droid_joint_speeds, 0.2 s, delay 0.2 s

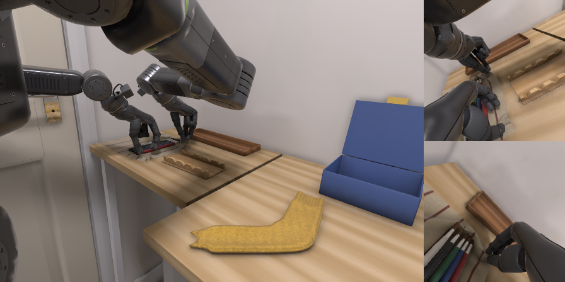R joints 60 42 -65 82 29 -98 85, 544 -374 39, -13 -11 -99, 56 -83 2, 0, tips 15 41 125, 24 51 126, 7 51 127, -10 43 58, -22 41 53. L joints 71 -10 -89 61 62 -45 29, 460 -250 34, -11 -13 -98, -64 77 -3, 32, tips 14 -23 124, 24 -70 126, 6 -70 125, -10 -40 66, -22 -39 59. Torso joints 328. Base. Camera -242 -285 273, 93 -22 -30, -22 -97 3

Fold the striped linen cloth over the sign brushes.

[0.00, 0.00, 0.00, 0.00, 0.00, 0.00, 0.00, 1.00, 0.000, 0.000, 0.000, 0.000, 0.000, 0.000, 0.000, 0.000, 0.000, 0.000, 0.000, 0.000, 0.000, 0.000, 0.000, -0.02, 0.01, -0.02, 0.04, -0.06, 0.00, 0.06, 0.67, 0.000, 0.000, 0.000, 0.000, 0.000, 0.000, 0.000, 0.000, 0.000, 0.000, 0.000, 0.000, 0.000, 0.000, 0.000, 0.000, 0.000, 0.000, 0.00]
